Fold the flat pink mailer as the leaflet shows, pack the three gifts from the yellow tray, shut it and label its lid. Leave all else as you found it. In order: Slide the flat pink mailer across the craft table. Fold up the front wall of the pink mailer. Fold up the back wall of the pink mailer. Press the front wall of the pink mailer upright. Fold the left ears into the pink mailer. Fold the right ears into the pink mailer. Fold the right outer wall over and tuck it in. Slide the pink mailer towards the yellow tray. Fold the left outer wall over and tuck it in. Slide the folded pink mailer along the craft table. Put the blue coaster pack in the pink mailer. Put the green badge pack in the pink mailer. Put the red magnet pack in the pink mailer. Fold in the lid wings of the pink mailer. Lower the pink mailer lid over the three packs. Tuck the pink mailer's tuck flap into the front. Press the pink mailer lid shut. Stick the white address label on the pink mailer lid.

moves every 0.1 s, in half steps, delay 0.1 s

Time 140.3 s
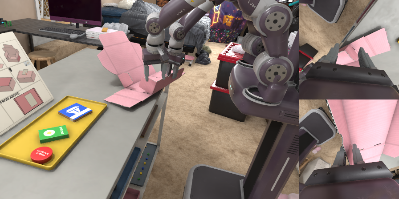C529 R536605508504598517418494557024e584500506 L513590462511597521403515483060e562495436

R502458501e497458501 L503458499e497458501
R502470501e494464499 L503470499e493464501
R502486501 L502484501e495480502
hold
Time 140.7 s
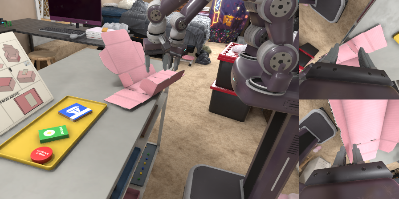C529 R536596508504598517418494557024e583491506 L513581462511597521403515483060e561486436

hold
R503496499
hold
R504498502499498502496 L501500503499502502503
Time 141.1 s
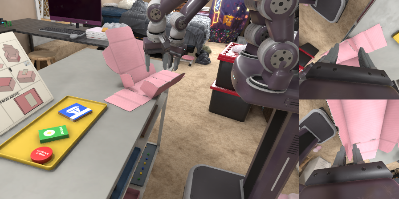C529 R536595508504598517418494557024e583490506 L513581462511597521403515483060e561485436

R508498506493488501500 L499506521498512504500
R516498512487476500496 L497514543496522505500
R517500515482468500500 L496516556495528506500
R516502517479468501496 L494516559494528508505
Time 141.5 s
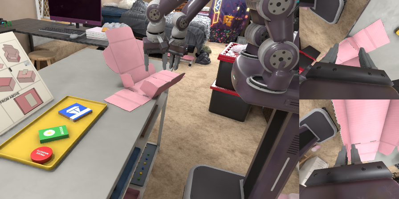C529 R538595509502599512413496549016e585489508 L512583467511598518401513492063e560487439

R516500517481468502500 L493520556494528508500
R519500516482468500497 L494522555496528509503
R520502514482468500500 L494520555497528507500
R520502514482468500500 L494518555495528506503
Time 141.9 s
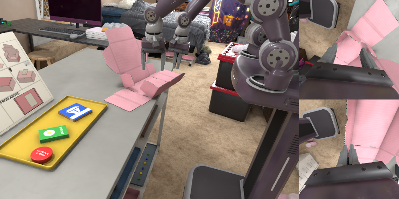C529 R541596513500600498403501526008e588486514 L510587480508599511401507513071e557492448

R518500513482468500500 L493520556494528508500
R518500513482468500492 L492524554496528509503
R521502512482468500500 L490524553497528507500
R523502513482468500500 L489522555497528507503
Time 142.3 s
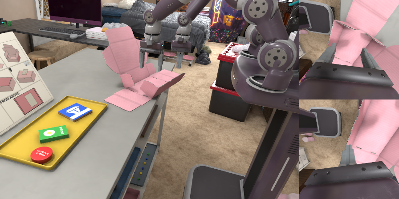C529 R545597516502599484400502501000e589487520 L508593492505600505406503534077e555499457

R525502512487470505500 L492522554496528509500
R524506509492472512500 L492524549496528509500
R525506508495474515500 L497538530497518505500
R523504507494474517500 L503556508
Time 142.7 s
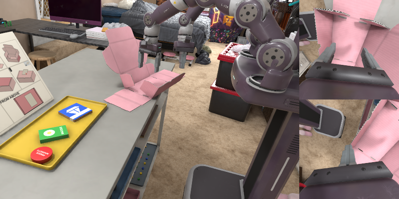C529 R550598519502597474402496479000e590487524 L506598504501600500416500554080e554508466

R523504507492472516500 L503562499
R524506505493472514500 L504562497
R524506505495474515500 L503562499
R523504507494474517500 L503560499
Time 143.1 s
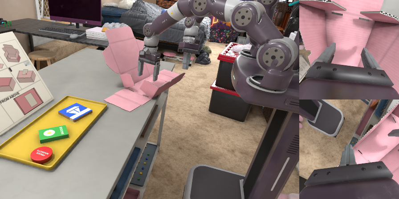C529 R555599521496595469410483460000e595487527 L506611505500600500417500556080e551516469

R525504508492472516500 L503544499
R525504508493472514500 L501524498
R523504507495474515500 L501514498
R523506507495474515500 L501512498
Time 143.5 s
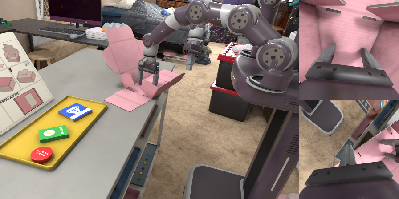C529 R560601523491592462423470444000e599488530 L506621506500600500417500556080e550523470

R518520504496478514500 L501508498
R505536503498482513500
R498546504501484512500
R500546504501486512500
